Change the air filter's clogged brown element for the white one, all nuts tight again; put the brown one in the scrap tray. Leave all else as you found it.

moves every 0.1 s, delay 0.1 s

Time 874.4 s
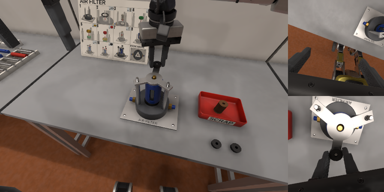C551 R511564337500600500401500483029e572507297 L449531307500600500600500491110e395478259 E505550

R500500500500540500500
R500500500500540500500
R500500500500540500500
R500500500500540500500
R500500500500540500500
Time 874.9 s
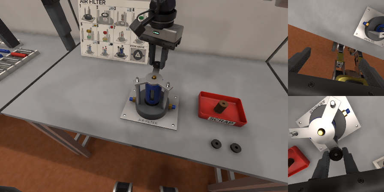C551 R511564337500600500421500561029e571505296 L449531307500600500600500491110e395478259 E505550

R500500500500540500500
R500500500500540500500
R500500500499540500500
R500500500499540500500
R500500500500540500500
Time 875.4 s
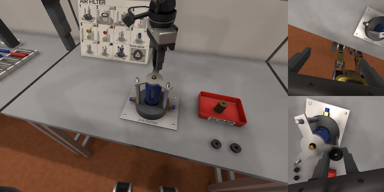C551 R511564337500600500476500597029e571502296 L449531307500600500600500491110e395478259 E505550

R500500500500541500500
R500500500500536500500
R500500500500520500500
hold
hold
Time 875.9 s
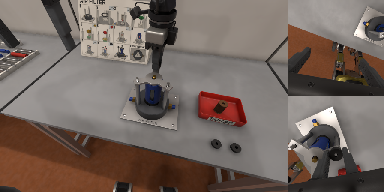C551 R511564337500600500537500593029e570499295 L449531307500600500600500491110e395478259 E505550

R500500500500500500516
hold
hold
hold
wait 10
R500500500500496500500
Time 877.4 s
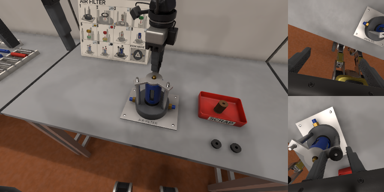C551 R511564337500600500538500593045e570499295 L449531307500600500600500491110e395478259 E505550

R500500500500485500500
R500500500500474500500
R500500500500469500500
R500500500500469500500
R500500500500469500500
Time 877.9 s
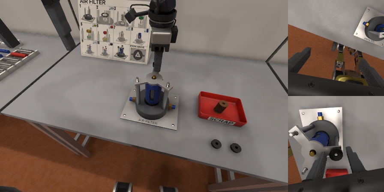C551 R511564337500600500506500600045e570501295 L449531307500600500600500491110e395478259 E505550

R500500500500469500500
R500500500500469500500
R499500500500469500500
R500500500500469500500
R500500500500469500500
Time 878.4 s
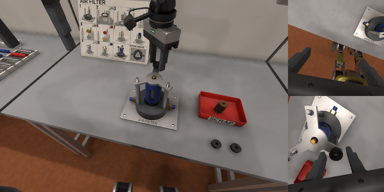C551 R511564337500600500445500584045e571504296 L449531307500600500600500491110e395478259 E505550

R500500500500469500500
R500500500500469500500
R500500500500469500500
R500501500500469500500
R500501500500469500500
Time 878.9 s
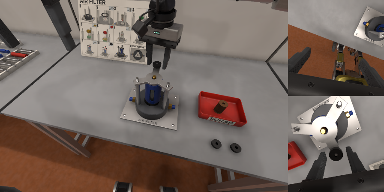C551 R511564337500600499411500545045e571507297 L449531307500600500600500491110e395478259 E505550

R500500500500469500500
R500499500500469500500
R500500500500469501500
R500500500500469501500
R501500500500469500500
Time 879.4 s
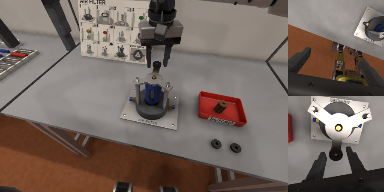C551 R511564337500600499401500483045e572509298 L449531307500600500600500491110e395478259 E505550

R501500500500469500500
R500500500500469500500
R500500500500469500500
R499500500500469500500
R499500500500469500500
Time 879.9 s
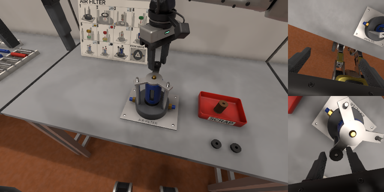C551 R511564337500600499427500432045e572511298 L449531307500600500600500491110e395478259 E505550

R500500500501469500500
R500500500500473500500
R500500500500484500500
hold
hold
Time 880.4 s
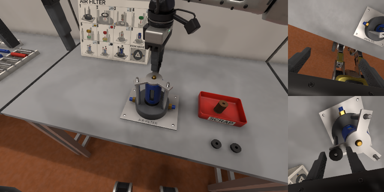C551 R511564337501600500463500407045e572512298 L449531307500600500600500491110e395478259 E505550

hold
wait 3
R500500500500500500496
hold
R500500500500500500496
hold
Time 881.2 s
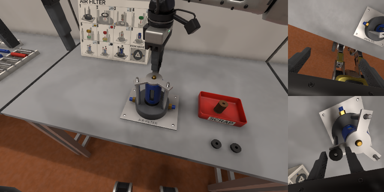C551 R511564337500600500462500407041e572512298 L449531307500600500600500491110e395478259 E505550

R500500500500500500496
hold
R500500500500500500496
hold
R500500500500500500496
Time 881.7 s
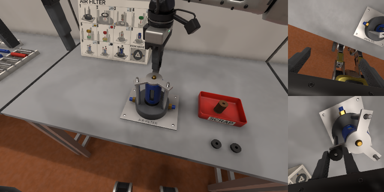C551 R511564337500600500462500407030e572512298 L449531307500600500600500491110e395478259 E505550

hold
R500500500500500500496
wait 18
R500500500500505500500
R500500500500520500500
R500500500500534500500
R500500500500539500500
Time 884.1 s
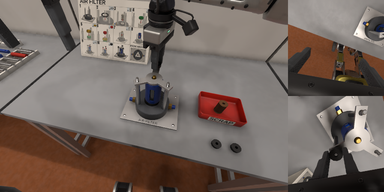C551 R511564337500600500451500413029e572512298 L449531307500600500600500491110e395478259 E505550

R500500500500540500500
R500500500500540500500
R500500500500540500500
R500500500500540500500
R500500500500540500500
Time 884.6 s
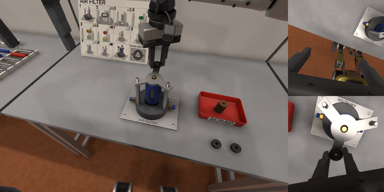C551 R511564337500600500403500476029e572511298 L449531307500600500600500491110e395478259 E505550

R500500500500540500500
R500500500500541500500
R500500500500541500500
R500500500500540500500
R500500500500540500500
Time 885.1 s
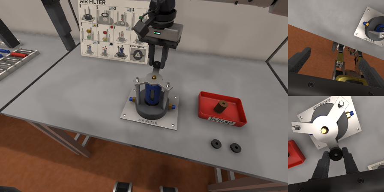C551 R511564337500600500413500549029e572509297 L449531307500600500600500491110e395478259 E505550

R500501500500540500500
R500501500500540500500
R500501500500540500500
R500500500500540500500
R500500500500540500500
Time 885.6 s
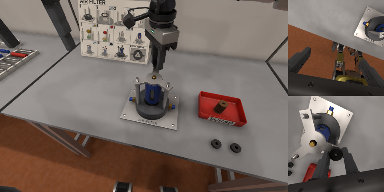C551 R511564337500600500469500595029e572506297 L449531307500600500600500491110e395478259 E505550

R500500500500540500500
R500500500500540500500
R500500500500536500500
R500500500500521500500
hold
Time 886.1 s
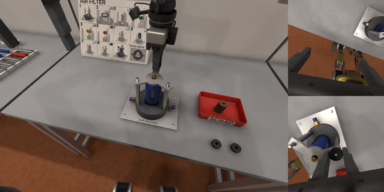C551 R511564337500600500536500593029e571503296 L449531307500600500600500491110e395478259 E505550

hold
R500500500500500500516
hold
hold
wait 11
R500500500500496500500
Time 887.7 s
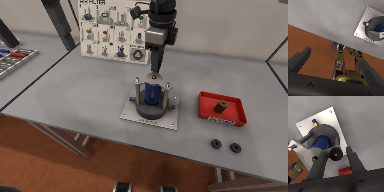C551 R511564337500600500538500593045e571503296 L449531307500600500600500491110e395478259 E505550

R500500500500485500500
R500500500500474500500
R500500500500469500500
R500500500500469500500
R500500500500469500500
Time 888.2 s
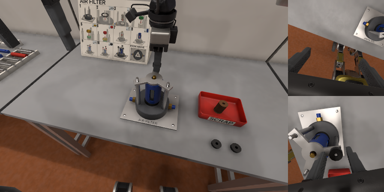C551 R511564337500600500506500600045e571505296 L449531307500600500600500491110e395478259 E505550

R500500500500469500500
R500500500500469500500
R500500500500469500500
R500500500500469500500
R500500500500469500500
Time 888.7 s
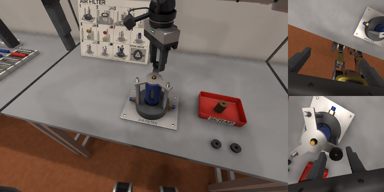C551 R511564337500600500450500587045e572507297 L449531307500600500600500491110e395478259 E505550

R501500500500469500500
R501500500500469500500
R500500500500469500500
R499501500500469500500
R499500500500469500500
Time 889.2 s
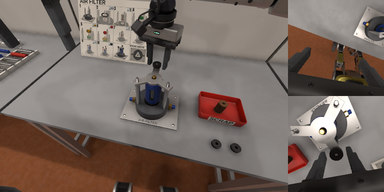C551 R512564337500600499411500545045e572509298 L449531307500600500600500491110e395478259 E505550

R500500500500469500500
R500500500500469500500
R500500500500469500500
R500500500500469500500
R500500500500469500500
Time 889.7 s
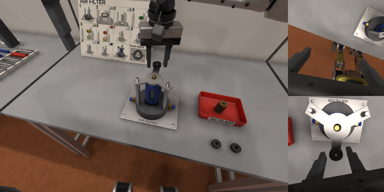C551 R511564337500600499401500489045e572511298 L449531307500600500600500491110e395478259 E505550

R500500500500469500500
R500500500500469501500
R500500500500469501500
R501500500500469500500
R500500500500469500500
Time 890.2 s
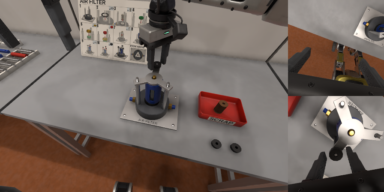C551 R511564337500600499423499436045e572513298 L449531307500600500600500491110e395478259 E505550

R500500500500469500500
R500500500500473500500
R500500500500484500500
hold
hold
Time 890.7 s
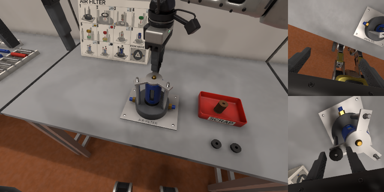C551 R511564337500600500462500408045e572514299 L449531307500600500600500491110e395478259 E505550

hold
hold
R499500500
hold
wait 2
R500500500500500500496
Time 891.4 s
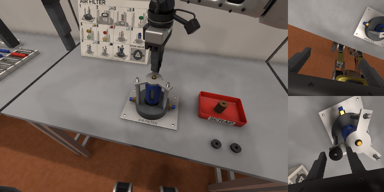C551 R511564337500600500462500407045e572514299 L449531307500600500600500491110e395478259 E505550

hold
R500500500500500500496
R500500500500500500496
R500500500500500500496
R500500500500500500496
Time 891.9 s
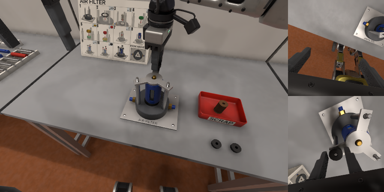C551 R511564337500600500462500407035e572514299 L449531307500600500600500491110e395478259 E505550

R500500500500500500496
R500500500500500500496
R500500500500500500496
hold
R500500500500500500496
hold
hold
hold
R500500500500500500506
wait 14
R500500500500505500500
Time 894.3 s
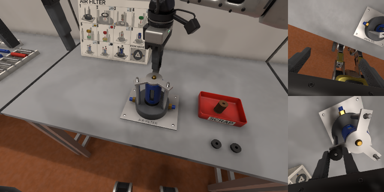C551 R511564337500600500462500407029e572514299 L449531307500600500600500491110e395478259 E505550

R500500500500520500500
R500500500500534500500
R500500500500539500500
R501500500500540500500
R501500500500540500500
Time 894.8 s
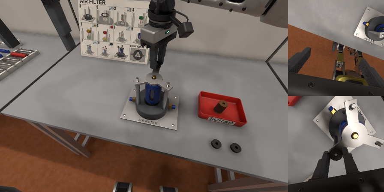C551 R511564337500600499428500431029e572514299 L449531307500600500600500491110e395478259 E505550

R501500500500540500500
R500500500500540500500
R500500500500540500500
R500500500500540500500
R500500500500540500500
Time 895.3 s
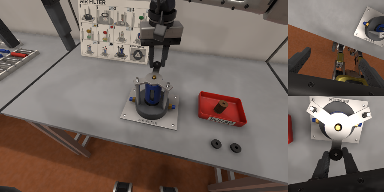C551 R511564337500600500400500498029e572512298 L449531307500600500600500491110e395478259 E505550

R500500500500540500500
R500500500500541500500
R500500500500541500500
R500500500500540500500
R500500500500540500500
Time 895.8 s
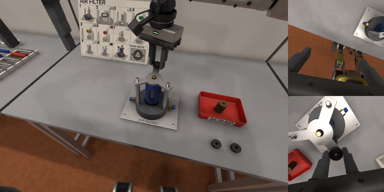C551 R511564337500600500426500567029e572510298 L449531307500600500600500491110e395478259 E505550

R500500500500540500500
R500500499500540500500
R500501499500540500500
R500501499499540500500
R500500500499540500500
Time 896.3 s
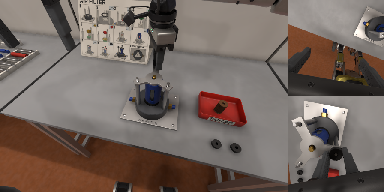C551 R512564337500600500491500600029e572508297 L449531307500600500600500491110e395478259 E505550

R500500500500534500500
R500500500500519500500
hold
hold
R500500500500500500516
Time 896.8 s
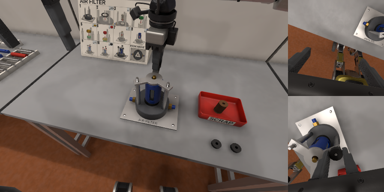C551 R512564337500600500537500593029e572506297 L449531307500600500600500491110e395478259 E505550

hold
hold
hold
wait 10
R500500500500496500500
R500500500500485500500
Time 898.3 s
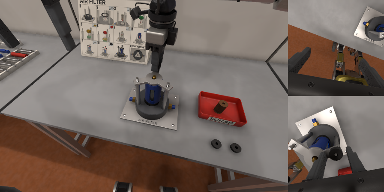C551 R512564337500600500537500593045e572506297 L449531307500600500600500491110e395478259 E505550

R500500500500474500500
R500500500500469500500
R499500500500469500500
R500500500500469500500
R500500500500469500500
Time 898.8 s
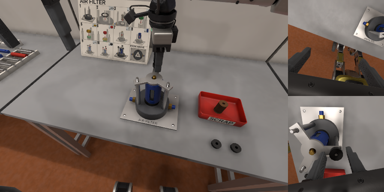C551 R511564337500600500493500600045e572508297 L449531307500600500600500491110e395478259 E505550

R500500500500469500500
R499500500500469500500
R499500500500469500500
R500500500500469500500
R501500500500469500500
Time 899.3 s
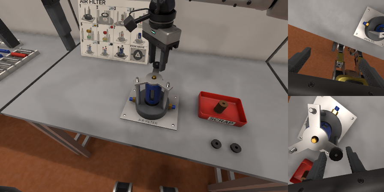C551 R511564337500600500440500580045e572510298 L449531307500600500600500491110e395478259 E505550

R501500500500469500500
R500500500500469500500
R499500501500469500500
R500500501500469500500
R500500500500469500500
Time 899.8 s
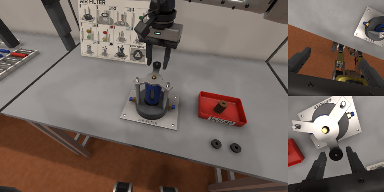C551 R511564337500600500406500533045e572512298 L449531307500600500600500491110e395478259 E505550

R500500499500469500500
R500500499500469501500
R500500500500469501500
R501500501500469500500
R500500500500469500500
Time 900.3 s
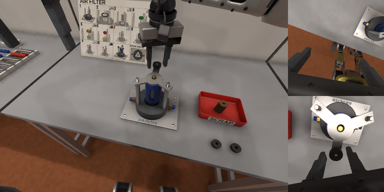C551 R511564337499600499402499482045e573514299 L449531307500600500600500491110e395478259 E505550

R500500500500469500500
R500500500500469500500
R500500500500469500500
R499500500501469500500
R500500500501469500500
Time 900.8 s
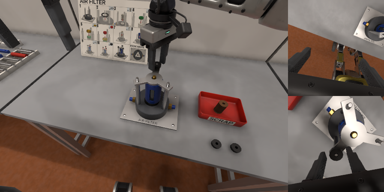C551 R511564337500600499432499427045e572515299 L449531307500600500600500491110e395478259 E505550

R500500500500473500500
R500500499500484500500
hold
R500500500
hold
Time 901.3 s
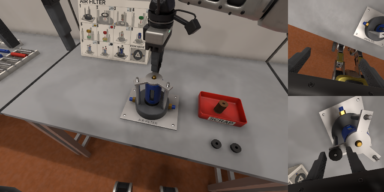C551 R511564336500600500464500407045e573516299 L449531307500600500600500491110e395478259 E505550

hold
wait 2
R500500500499500500496
hold
R500500500500500500496
hold
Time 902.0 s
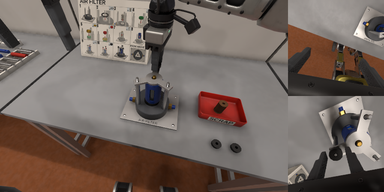C551 R511564337500600499463499407041e572516299 L449531307500600500600500491110e395478259 E505550

R500500500500500500496
hold
R500500500500500500496
hold
R500500500500500500496
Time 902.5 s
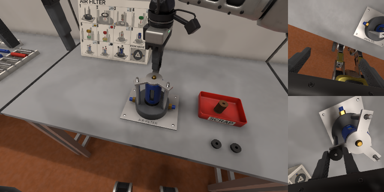C551 R511564337500600500463500407030e572516299 L449531307500600500600500491110e395478259 E505550

hold
R500500500500500500496
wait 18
R500500500500505500500
R500500500500520500500
R500500500500533500500
R500500500500539500500
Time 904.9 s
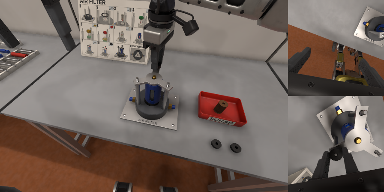C551 R511564337500600500446500416029e572516299 L449531307500600500600500491110e395478259 E505550

R500500500500540500500
R500500500500540500500
R500500500500540500500
R500500500500541500500
R500500500500541500500
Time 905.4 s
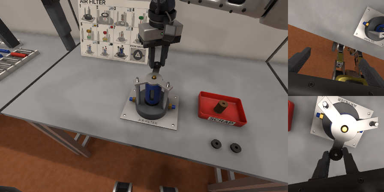C551 R511564337500600500403500475029e573515299 L449531307500600500600500491110e395478259 E505550

R500500500500540500500
R500500500500540500500
R500500500500540500500
R500500500500540500500
R500500500500540500500
